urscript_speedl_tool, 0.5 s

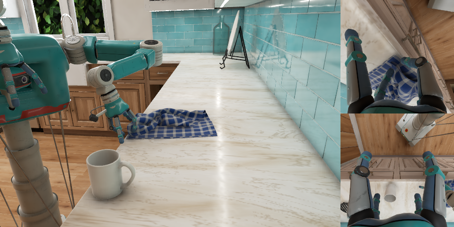R -402 168 601, 0 100 0, 81 0 58, 126, tips 0 -73 123, 72 0 123, 0 72 123, -72 0 123. L -167 377 815, 34 94 0, -94 34 1, 25, tips 0 19 123, 92 0 112, 0 -19 123, -94 0 111. Camera 401, -1 36 93, 100 3 0

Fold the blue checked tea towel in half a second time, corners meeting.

speedl(in_tool([0.000, 0.000, 0.000, 0.00, 0.00, 0.00]), a=5) # right
rq_move(0) # right
set_thumb([0.000, 0.000, 0.000]) # right
set_index([0.000, 0.000, 0.000]) # right
set_middle([0.000, 0.000, 0.000]) # right
set_ring([0.000, 0.000, 0.000]) # right
speedl(in_tool([-0.002, 0.020, -0.030, -0.02, 0.00, -0.02]), a=5) # left
rq_move(197) # left
set_thumb([0.000, -0.008, 0.001]) # left
set_index([0.004, 0.000, -0.003]) # left
set_middle([0.000, 0.008, 0.003]) # left
set_ring([0.000, 0.000, 0.000]) # left
